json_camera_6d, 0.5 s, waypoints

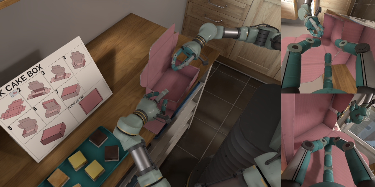R 163 -119 1032, -67 74 -11, -26 -37 -89, 0, tips 0 -4 146, 3 6 147, -7 4 146. L 88 11 912, 56 -47 68, 43 87 25, 36, tips 0 25 146, 23 -13 146, -22 -13 146. Base. Camera 1686, 1 -62 -78
{"right": {"position": [0.163, -0.119, 1.032], "rotation": [0.698, 0.565, -0.439, -0.263, -0.367, -0.892], "gripper": 0.000, "thumb": [0.000, -0.004, 0.146], "index": [0.003, 0.006, 0.147], "middle": [-0.007, 0.004, 0.146]}, "left": {"position": [0.088, 0.011, 0.912], "rotation": [0.707, -0.153, -0.691, 0.428, 0.870, 0.245], "gripper": 0.036, "thumb": [0.000, 0.025, 0.146], "index": [0.023, -0.013, 0.146], "middle": [-0.022, -0.013, 0.146]}, "base": [0.000, 0.000, 0.000]}

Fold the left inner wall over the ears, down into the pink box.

{"right": {"position": [0.163, -0.118, 1.034], "rotation": [0.700, 0.563, -0.440, -0.258, -0.375, -0.891], "gripper": 0.033, "thumb": [0.000, 0.020, 0.130], "index": [-0.025, -0.015, 0.120], "middle": [0.022, -0.012, 0.122]}, "left": {"position": [0.083, 0.028, 0.911], "rotation": [0.837, 0.126, -0.532, 0.063, 0.944, 0.323], "gripper": 0.022, "thumb": [0.000, 0.018, 0.146], "index": [0.017, -0.010, 0.146], "middle": [-0.015, -0.008, 0.146]}, "base": [0.000, 0.000, 0.000]}
